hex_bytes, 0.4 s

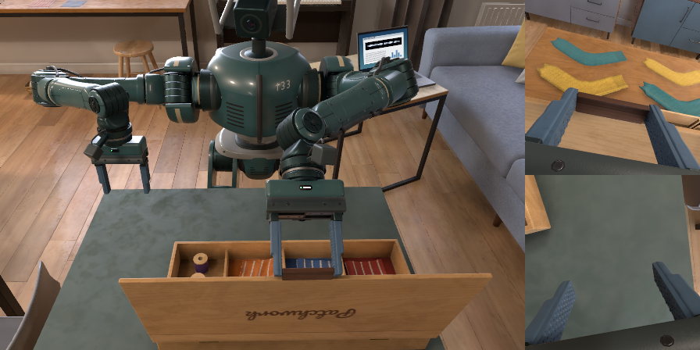R -310 583 693, 0 99 -14, -100 0 -1, 80. L 62 432 345, 1 50 -87, -100 0 -1, 70. Base. Camera 746, 0 62 79, 100 0 0

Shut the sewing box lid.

8008008008008008004527AD80873080080080074C800800800
